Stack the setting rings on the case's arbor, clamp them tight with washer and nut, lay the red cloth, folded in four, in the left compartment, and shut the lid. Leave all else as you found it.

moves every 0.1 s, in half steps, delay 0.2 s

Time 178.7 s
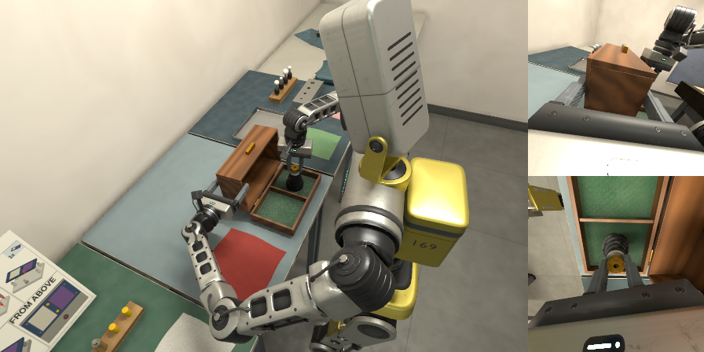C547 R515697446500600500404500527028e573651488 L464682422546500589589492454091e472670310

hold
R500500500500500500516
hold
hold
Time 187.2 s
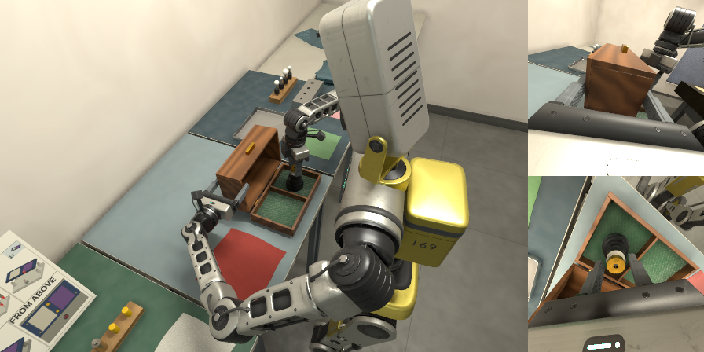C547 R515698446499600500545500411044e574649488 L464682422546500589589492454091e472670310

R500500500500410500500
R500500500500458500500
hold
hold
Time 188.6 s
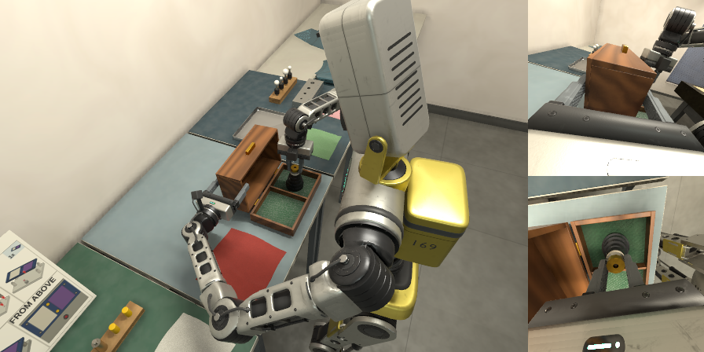C547 R516698446500600499594500465029e574648489 L464682422546500589589492454091e472670310

R502500500500500500495
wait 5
R500500500500518500500
R500500500500550500500
R500500500500570500500
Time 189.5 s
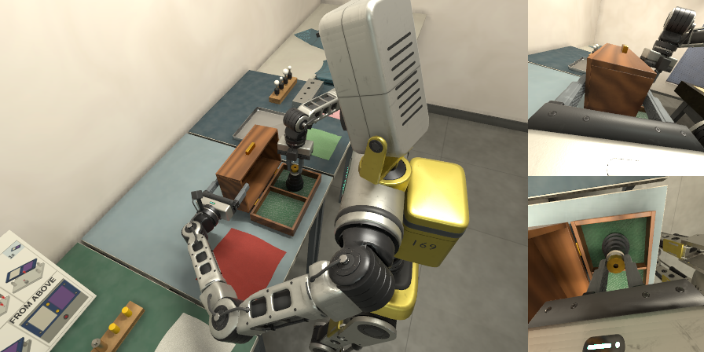C547 R516698446500600499594500465028e574648489 L464682422546500589589492454091e472670310

R500500500500576500500
R500500500500578500500
R500500500500578500500
R500500500500578500500
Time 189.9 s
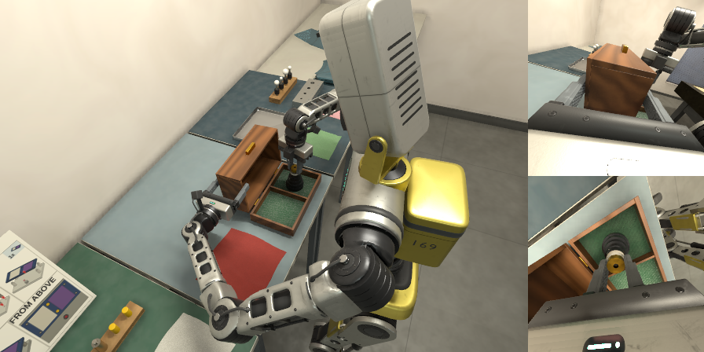C547 R515698446499600500568500427028e574649488 L464682422546500589589492454091e472670310

R500500500500578500500
R500500500500580500500
R500500500500580500500
R500500500500580500500
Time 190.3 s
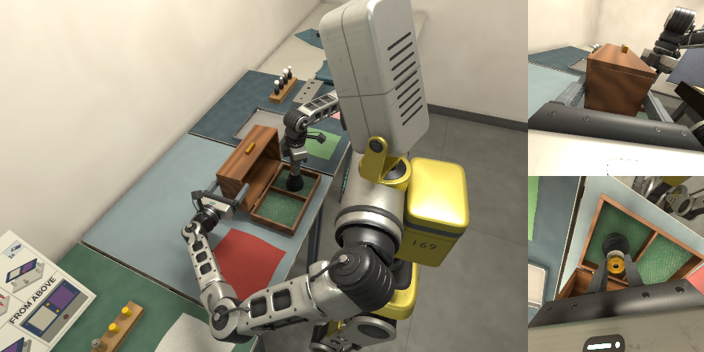C547 R515698446499600500515500401028e574650488 L464682422546500589589492454091e472670310

R502500500500580500500
R502500500500580500500
R500500502500580500500
R500500502500578500500
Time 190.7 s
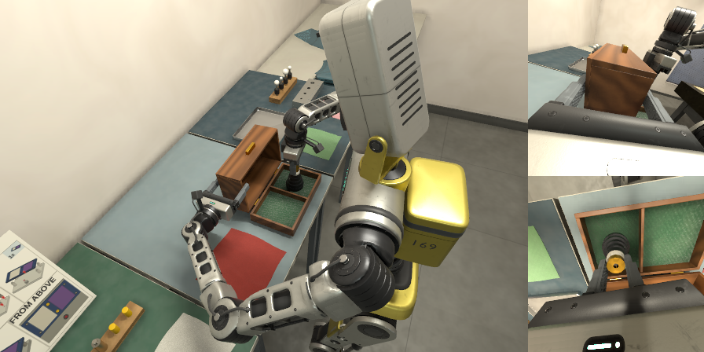C547 R515698446499600500457500410030e574651487 L464682422546500589589492454091e472670310

R500500498500468500500
R502500498
hold
hold
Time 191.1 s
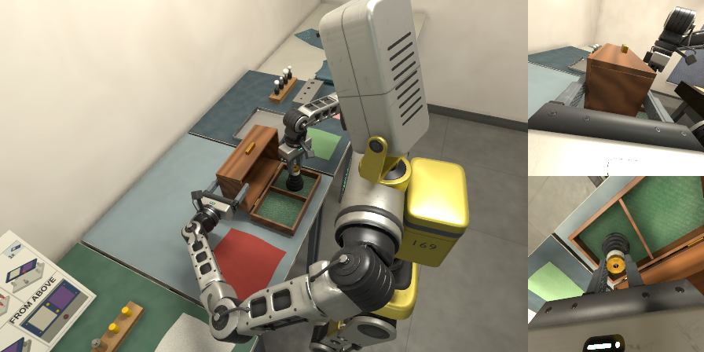C547 R515698446500600500435500424028e574652487 L464682422546500589589492454091e472670310

hold
R500500500500500500516
hold
hold
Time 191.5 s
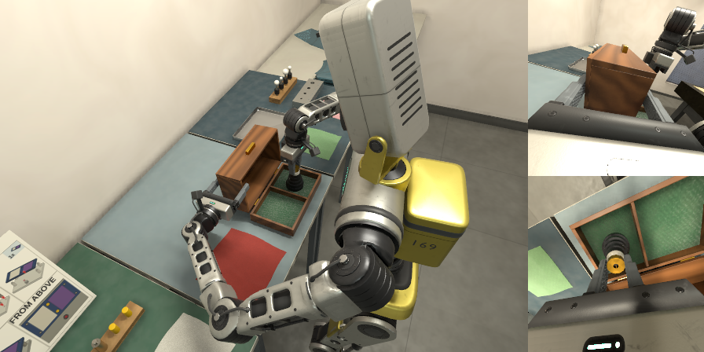C547 R515698446500600500442500418034e574652487 L464682422546500589589492454091e472670310

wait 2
R500500500500480500500
R500500500500442500500
R502500500500416500500
R502500500500410500500
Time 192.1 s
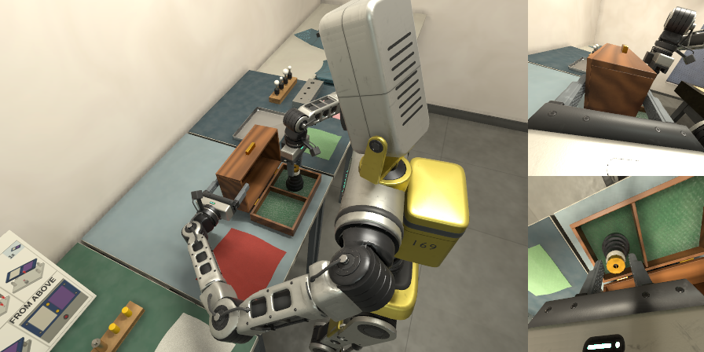C547 R515698446500600500444500417044e574652487 L464682422546500589589492454091e472670310

R500500500500430500500
R500500498500468500500
hold
R500500500
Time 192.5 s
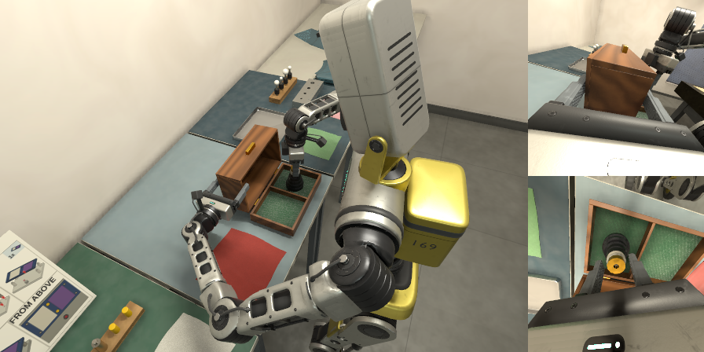C547 R515698446499600500505500400044e574650488 L464682422546500589589492454091e472670310

R500500500500500500500
R500500500
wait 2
R500500500500500500460
R500500500500500500460
R500500500500500500460
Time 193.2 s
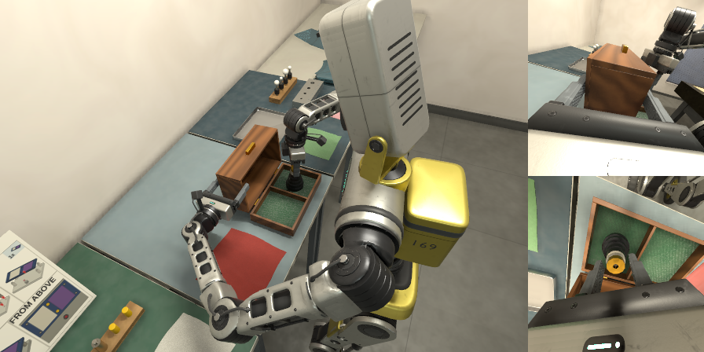C547 R515698446499600500508500400044e574650488 L464682422546500589589492454091e472670310

R500500500500500500490
R500500500500500500490
R500500500500500500490
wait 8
R500500500500504500500
R500500500500514500500
R500500500500522500500
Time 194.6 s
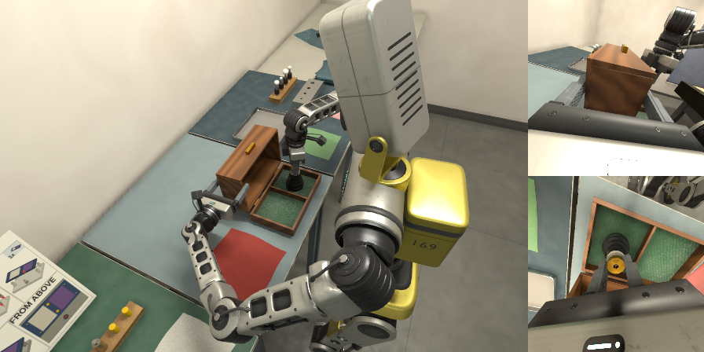C547 R515698446499600500508500400029e574650488 L464682422546500589589492454091e472670310

R500500500500522500500
R500500500500522500500
R502500500500522500500
R502500500500522500500
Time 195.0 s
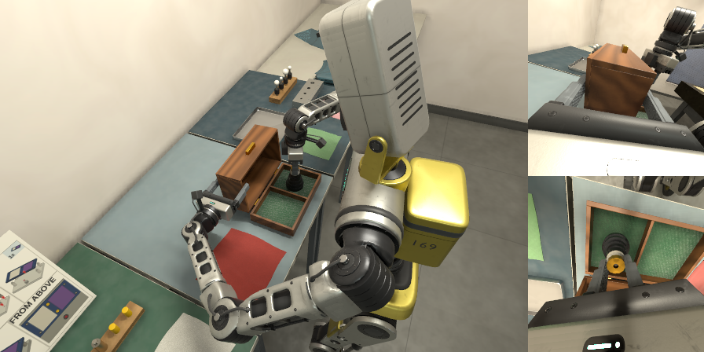C547 R515698446500600500494500400028e574651488 L464682422546500589589492454091e472670310

R500500500500522500500
R500500500500524500500
R500500500500520500500
R500500500500514500500
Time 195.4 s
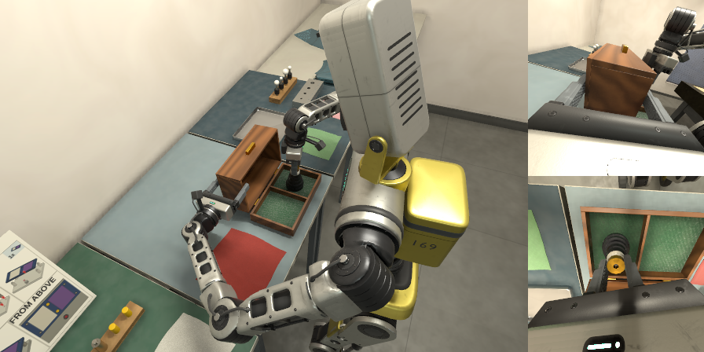C547 R515698446500600500478500402028e574651488 L464682422546500589589492454091e472670310

R500500500500510500500
R500500500500510500500
R500500500500500500500
hold
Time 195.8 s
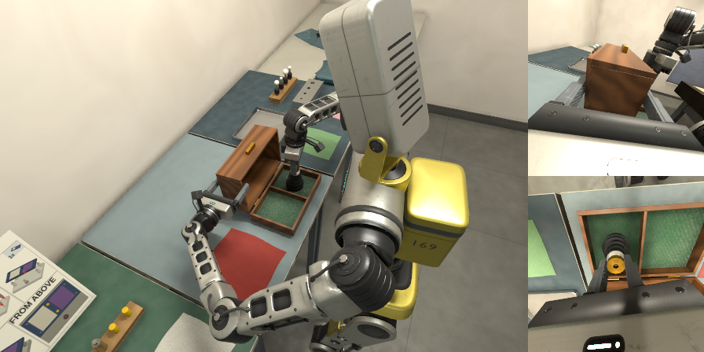C547 R515698446500600500470500405028e574651487 L464682422546500589589492454091e472670310

hold
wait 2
R500500500500498500516
hold
hold
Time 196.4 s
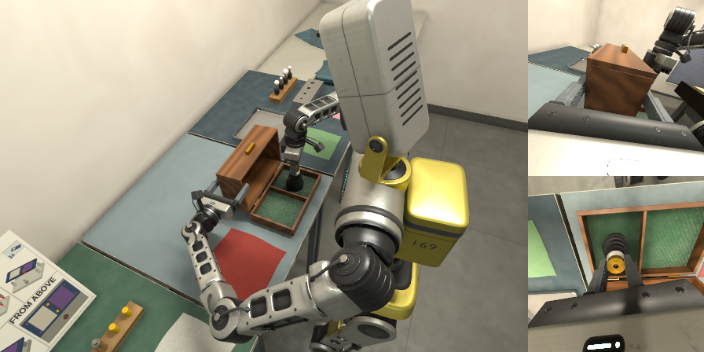C547 R515698446500600500470500405028e574651487 L464682422546500589589492454091e472670310

hold
hold
R500500500500500500460
R500500500500500500460
R500500500500500500472
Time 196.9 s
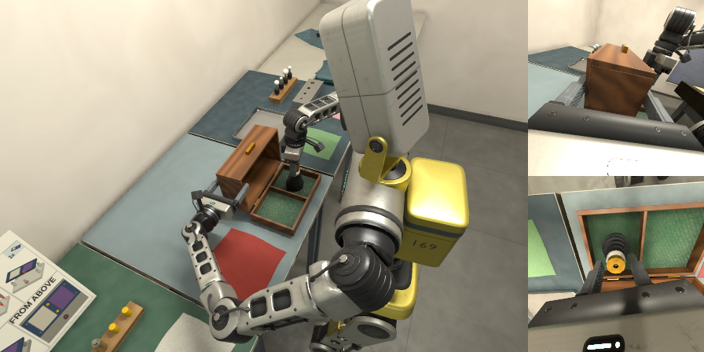C547 R515698446500600500471500404041e574651487 L464682422546500589589492454091e472670310

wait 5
R500500498
hold
hold
R500500498500502500500
R500500498500506500500
R500500498500510500500
R500500498500510500500
R500500498500510500500
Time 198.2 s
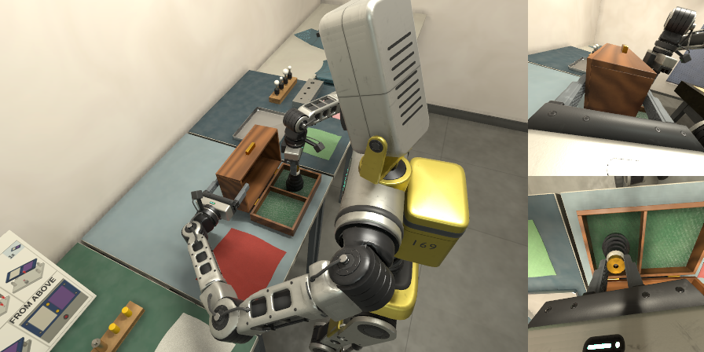C547 R515698446500600500470500405028e574651487 L464682422546500589589492454091e472670310

R500500498500512500500
hold
R500500498500506500500
R500500498500506500500
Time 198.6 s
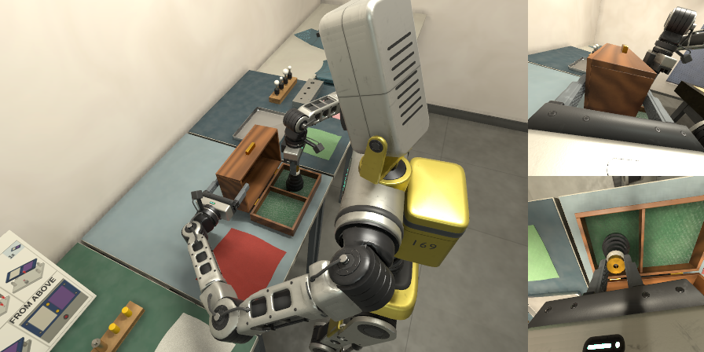C547 R515698446500600501464500407028e574652487 L464682422546500589589492454091e472670310

R500500498500506500500
R500500498500506500500
R500500498500506500500
R500500498498508500500
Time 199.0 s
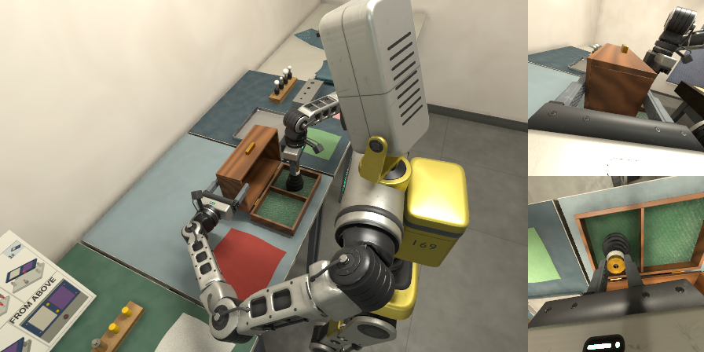C547 R515698446500600501462501407028e574652487 L464682422546500589589492454091e472670310

R500500498498510500500
R500500498500512500500
R500500498500512500500
R500500498500510500500
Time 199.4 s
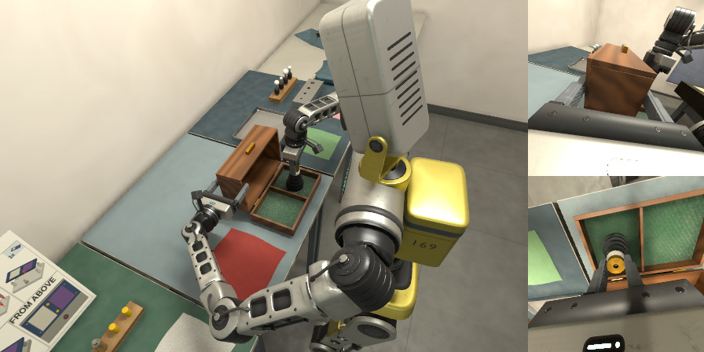C547 R515698446500600500459500409028e574652487 L464682422546500589589492454091e472670310

R500500498500510500500
hold
hold
R500500498500508500500
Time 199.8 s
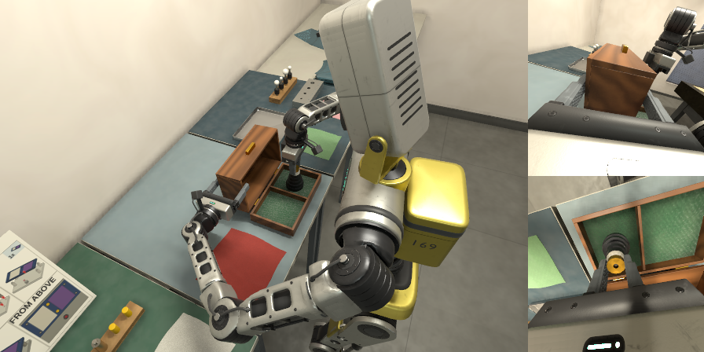C547 R515698446500600501454500411028e574652487 L464682422546500589589492454091e472670310

R500500498500512500500
R500500498500514500500
R500500498500514500500
R500500498500514500500
